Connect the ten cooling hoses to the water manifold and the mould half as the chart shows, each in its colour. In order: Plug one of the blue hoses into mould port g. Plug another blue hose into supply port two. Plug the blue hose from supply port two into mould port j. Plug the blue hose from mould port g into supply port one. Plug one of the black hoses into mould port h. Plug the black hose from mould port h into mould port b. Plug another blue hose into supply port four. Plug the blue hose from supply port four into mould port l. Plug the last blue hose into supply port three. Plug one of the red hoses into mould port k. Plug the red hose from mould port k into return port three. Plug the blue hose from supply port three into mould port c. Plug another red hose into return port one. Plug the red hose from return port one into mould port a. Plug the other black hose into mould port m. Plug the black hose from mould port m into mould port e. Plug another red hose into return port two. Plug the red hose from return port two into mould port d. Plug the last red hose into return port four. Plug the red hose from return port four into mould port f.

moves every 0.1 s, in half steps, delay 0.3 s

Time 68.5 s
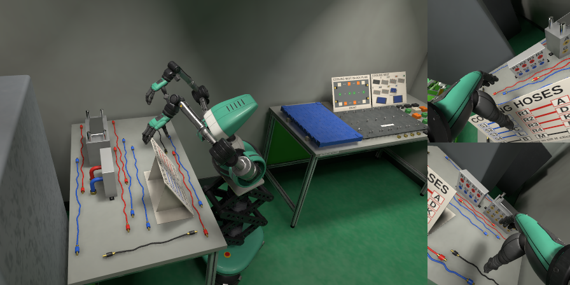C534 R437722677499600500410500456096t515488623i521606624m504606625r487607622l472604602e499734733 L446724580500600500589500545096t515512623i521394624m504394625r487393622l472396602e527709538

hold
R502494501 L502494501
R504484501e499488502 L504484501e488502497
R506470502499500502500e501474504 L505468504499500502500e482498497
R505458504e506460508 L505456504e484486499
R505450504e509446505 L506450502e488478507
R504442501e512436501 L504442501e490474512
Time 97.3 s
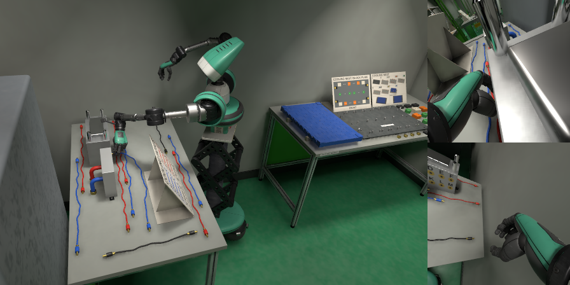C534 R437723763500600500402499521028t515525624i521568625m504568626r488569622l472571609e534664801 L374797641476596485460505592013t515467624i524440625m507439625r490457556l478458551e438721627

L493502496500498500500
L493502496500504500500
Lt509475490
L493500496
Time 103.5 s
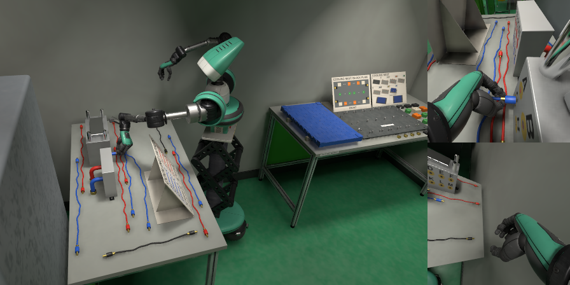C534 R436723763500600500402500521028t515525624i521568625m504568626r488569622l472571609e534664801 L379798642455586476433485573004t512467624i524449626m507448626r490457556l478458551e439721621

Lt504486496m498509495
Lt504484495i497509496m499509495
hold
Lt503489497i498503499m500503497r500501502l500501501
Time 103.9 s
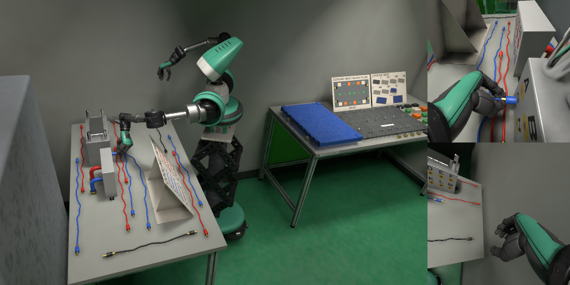C534 R436723762500600500402500521028t515525624i521568625m504568626r488569622l472571609e533664801 L379798642455586476433485573004t513468624i525450626m506448626r490457556l478458551e439721621

Lt503499499i500491501m501491499r500501503l501502505
Lt502506500i500484501m500484499r500502508
Lt502508500i500483500m500485499r500502507
Lt501507501i499486499m500489500l500500502
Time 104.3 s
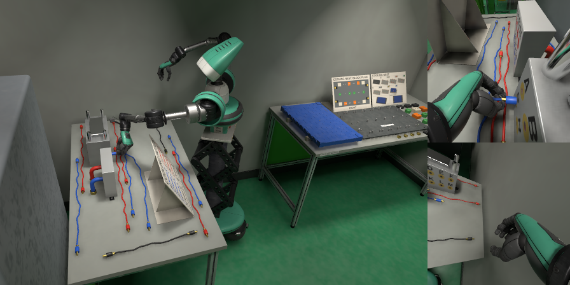C534 R436723762500600500402500521028t515525624i521568625m504568626r488569622l472571609e534664801 L379798642455586476433485572005t513468624i525449626m506447626r490457557l478458552e439721621

Lt500503500i499494498m500497500r500501503l500500502
Li499499499
L502494501r500500501l500500502
L511460504
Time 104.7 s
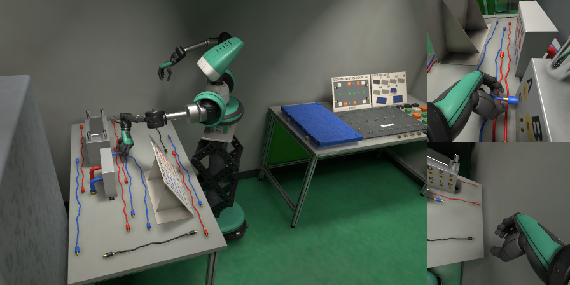C534 R437723763500600500402500521028t515525624i521568625m504568626r488569622l472571609e534664802 L381797642455586476433485573030t515475624i524431626m506431625r490460565l478460556e439721621

L519422506
L515400505l500501501
L508404501e504442487
L503438499l501501501e504452495
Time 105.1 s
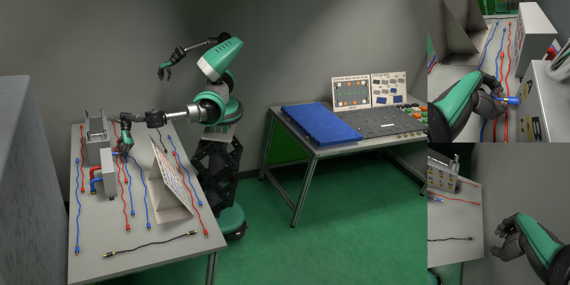C534 R436723763500600500402500521028t515525624i521568625m504568626r488569622l472571609e534664801 L382790643455586476433485573029t515475624i524432625m506431625r490460566l478460559e440717618

hold
hold
hold
B500500499
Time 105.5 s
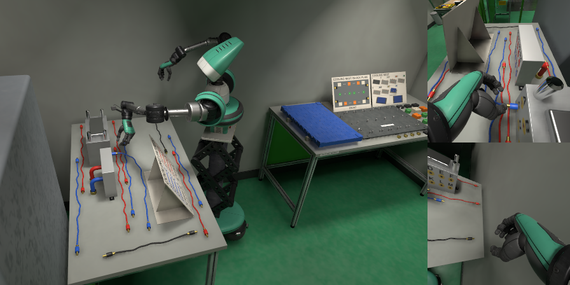C534 R437723763500600500402500521028t515525624i521568625m504568626r488569622l472571609e534664801 L383777643455586477433484573029t515475624i524432625m506431625r490460566l479461560e440708616

B497502492
B493507480
B488512465
B483517451
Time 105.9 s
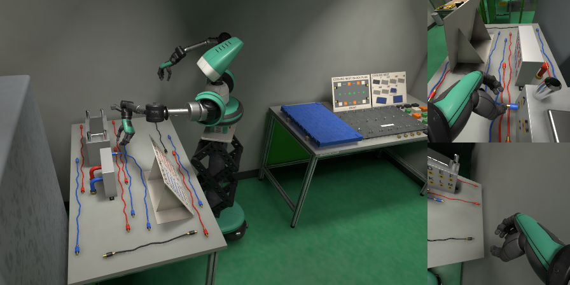C534 R436723763500600500402500521028t515525624i521568625m504568626r488569622l472571609e535664801 L383777643455586477433485573029t515475624i524432625m506431625r490460566l479461560e440709616

B479521440
B477525431
L502498498 B475526426
B474527423
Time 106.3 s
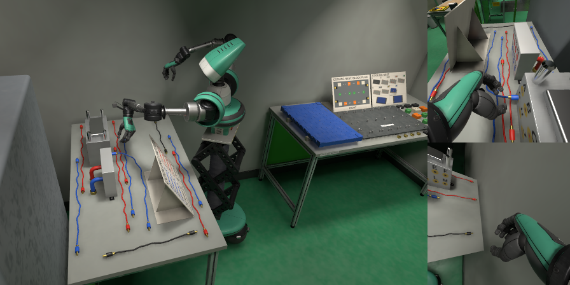C534 R449723766500600500405500532028t515525624i521568625m504568626r488569622l472571609e554664791 L383777653453586482442485580029t515475624i524432625m506431625r490460566l479461560e436709620

B475527424
B476525428
B478522437
B482518447
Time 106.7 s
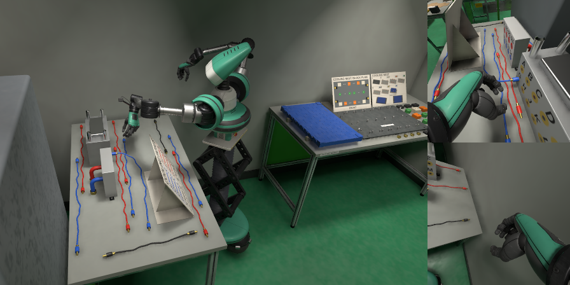C534 R474723768500600500414500551028t515525624i521568625m504568626r488569622l472571609e582664770 L385777672450586492460485590029t515475624i524432625m506431625r490460566l479461560e430709628

B487514460
B491509474
hold
hold
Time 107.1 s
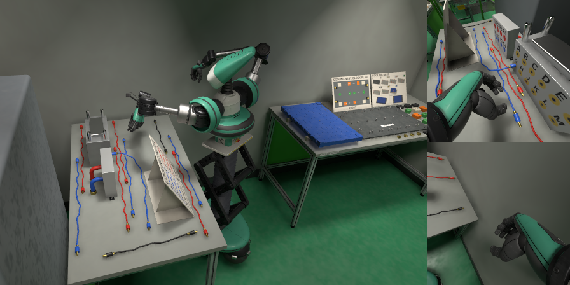C534 R494723765500600501424499565028t515525624i521568625m504568626r488569622l472571609e599664752 L390776685449586501476485596029t515475624i524432625m506431625r490460566l479461560e427709635

hold
hold
hold
hold
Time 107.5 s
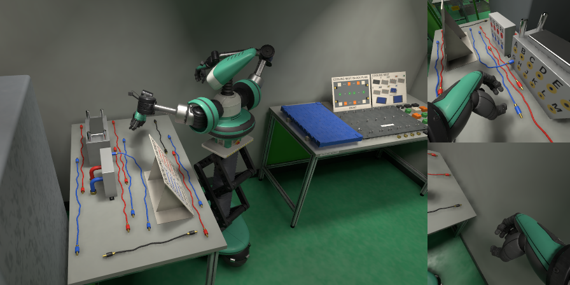C534 R497723765500600501426500567028t515525624i521568625m504568626r488569622l472571609e601664749 L391777688449586502479485597029t515475624i524432625m506431625r490460566l479461560e426709636

hold
hold
L502500498500498500500
L504502481500492500500
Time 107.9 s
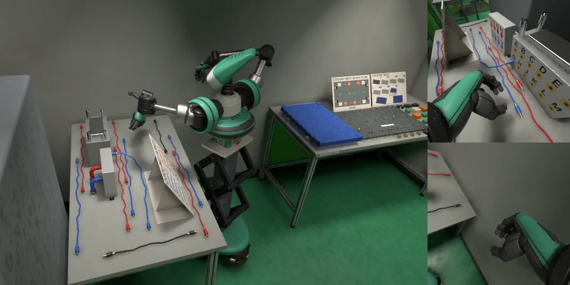C534 R497723764500600501426500567028t515525624i521568625m504568626r488569622l472571609e601664749 L391777688449586502479485596029t515475624i524432625m506431625r490460566l479461560e426708636

L506504462502482498500e497494476
L509506439503472495500e496488462
L513508421506468492500e495490440
L514510409508468490500
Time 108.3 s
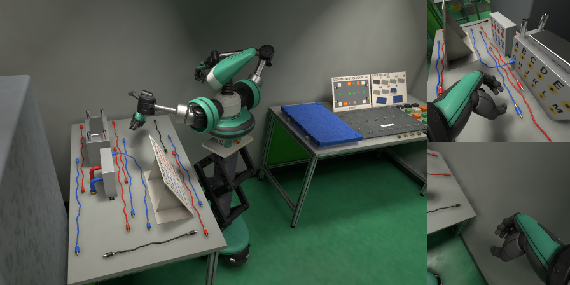C534 R497723765500600500426500567028t515525624i521568625m504568626r488569622l472571609e601664749 L391777686449586500475485596029t515475624i524432625m506431625r490460566l479461560e426708633

L515510404509470486500
L517510402511472483500
L518510400513474483500
L520512399514476482500
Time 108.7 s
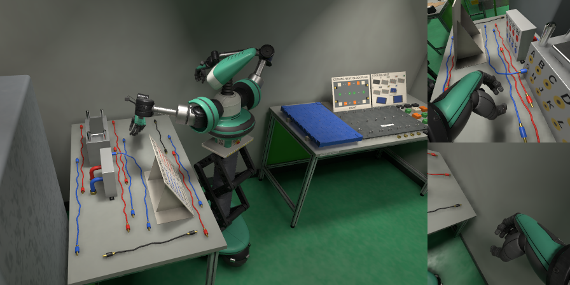C534 R497723765500600500426500567028t515525624i521568625m504568626r488569622l472571609e601664749 L394779669455589494454483587029t515475624i524432625m506431625r490460566l479461560e425707618

L520512399516476482500
L520510397517476484500
L520510397519478483500
L520512397519478485500
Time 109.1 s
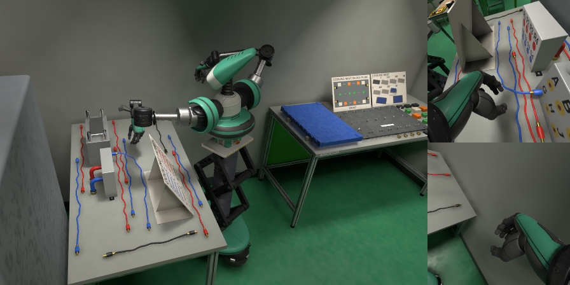C534 R497723765500600500426500567028t515525624i521568625m504568626r488569622l472571609e601664749 L398782649467594496437481575029t515475624i524432625m506431625r490460566l479461560e429710596

L520512395518476488500
L523510392512474491500
L524508390509472496500
L524506390502470502500
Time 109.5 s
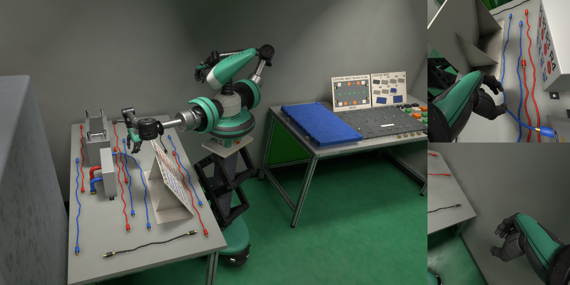C534 R497723765500600500426500567028t515525624i521568625m504568626r488569622l472571609e601664749 L403784628477597505424479561029t515475624i524432625m506431625r490460566l479461560e441715575

L526504390495468503500e578522446
L527502391487466507500e572514455
Re500500500 L527502393483466508500e563490463
L525500394481466506500e557468471
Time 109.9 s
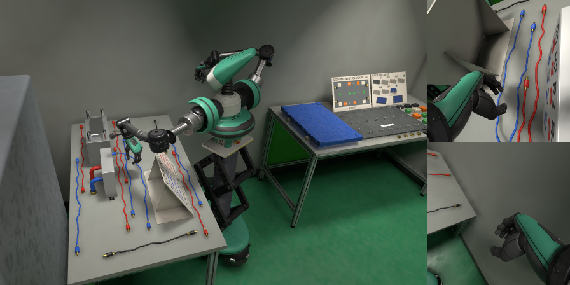C534 R497723764500600500426500567028t515525624i521568625m504568626r488569622l472571609e601664749 L408786602477597504411478541029t515475624i524432625m506431625r490460566l479461560e458719560

L525500394481466506500e547464479
L523500392479464507500e547466481
L523502394480464504500
L518504416486470503500
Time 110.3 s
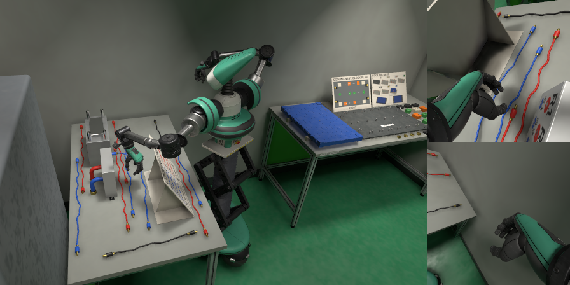C534 R497723765500600501426500567028t515525624i521568625m504568626r488569622l472571609e601664749 L412786582474596489406477523029t515475624i524432625m506431625r490460566l479461560e470715553

L514508435490476502500
L512510446492480502500
L512512446492478502500
L515524437494472501500e512504497
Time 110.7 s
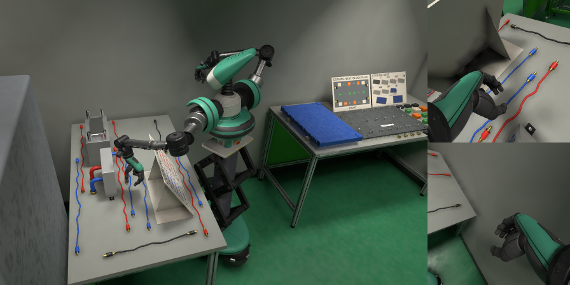C534 R497723764500600501426500567028t515525624i521568625m504568626r488569622l472571609e601664749 L417787560475592471403475502029t515475624i524432625m506431625r490460566l479461560e477711551

L515534429498466502500e510510498
L513534440500470502500e508512498
L507526457500478502500
L503514479
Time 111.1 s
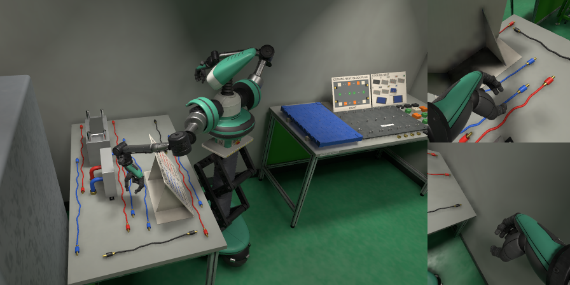C534 R497723765500600500426500567028t515525624i521568625m504568626r488569622l472571609e601665749 L419790549480591464404474487029t515475624i524432625m506431625r490460566l479461560e479712551

hold
hold
L500500502
L500502500
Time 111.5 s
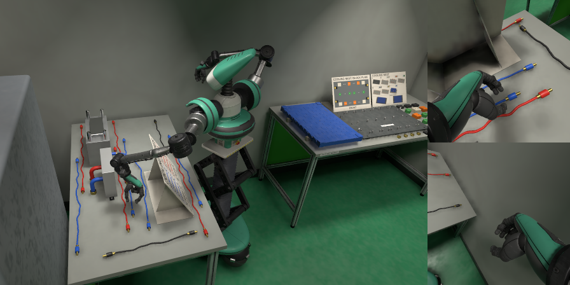C534 R497723764500600501426500567028t515525624i521568625m504568626r488569622l472571609e601665749 L421795541484591462407473475029t515475624i524432625m506431625r490460566l479461560e479713551

L499506494502498491500
L499510486506498482500
L499518478508500472500
L500526473509500465500
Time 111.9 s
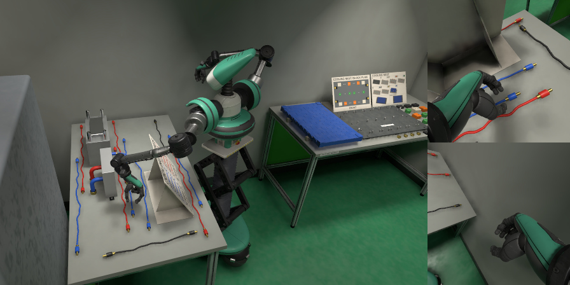C534 R497723765500600501426500567028t515525624i521568625m504568626r488569622l472571609e601665749 L421795541484591462407473475029t515475624i524432625m506431625r490460566l479461560e477713551

L499532476511500465500
L497536478510500471500
L499536486504500483500e433510540
L499534494501500494500e449504530
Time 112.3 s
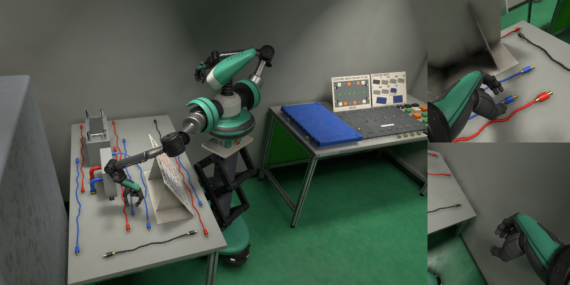C534 R497723765500600501426500567028t515525624i521568625m504568626r488569622l472571609e601665749 L422800537504594467404495473029t515475624i524432625m506431625r490460566l479461560e464716557

L502528498500500498500
L502520500
L500510500
Li500501500
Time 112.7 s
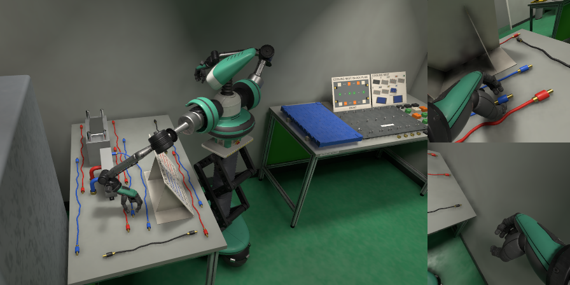C534 R497723765500600501426500567028t515525624i521568625m504568626r488569622l472571609e601664749 L422807534515594470404507473029t515475624i524432625m506431625r490460566l479461560e453717564

Lt500495499i500503499m500502499r500500499l500500499
Lt500490498i499505499m500504499r500500497l500500497
L500506500t501485496i499507498m499507498
L500502500t500486496i499506498m499507498r500500497l501500497
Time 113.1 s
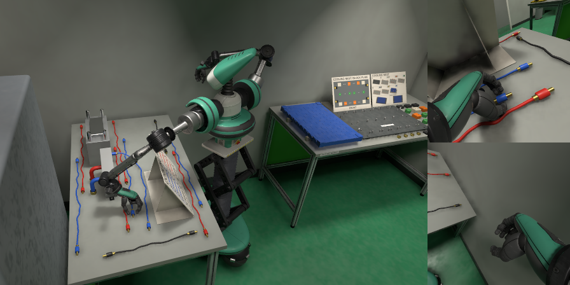C534 R497723765500600500426500567028t515525624i521568625m504568626r488569622l472571609e601664749 L422808534515594470404507473028t516475624i524432625m506432625r490460566l479461560e452717564

L500500500t501490497i499506498m499507499r500500497l501499497
Li499507499r500500497
Lt501490498r500500497l500500498
L498500500t501489497i500507498m500505499r500500497l500500498
